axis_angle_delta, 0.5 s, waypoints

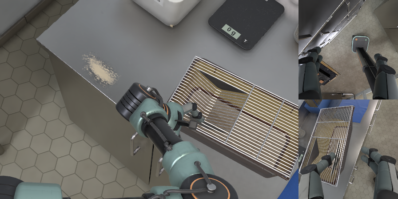R 319 -609 212, -6 -62 -78, -92 34 -20, 64, tips 0 -41 146, 12 40 147, -12 40 147. L 315 326 494, 0 0 -100, 0 -100 0, 126, tips 0 75 145, 12 -74 147, -12 -74 147. Camera -75 -429 1348, 40 -6 -91, -8 -100 3

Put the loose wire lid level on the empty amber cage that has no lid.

right position: 0.1 0.6 0.7; rotation: 0.75 0.46 -0.48 0.3; gripper: 6.4; thumb: 0.0 0.0 0.0; index: 0.0 0.0 0.0; middle: 0.0 0.0 0.0
left position: 0.0 0.0 0.0; rotation: -0.38 -0.92 -0.04 0.1
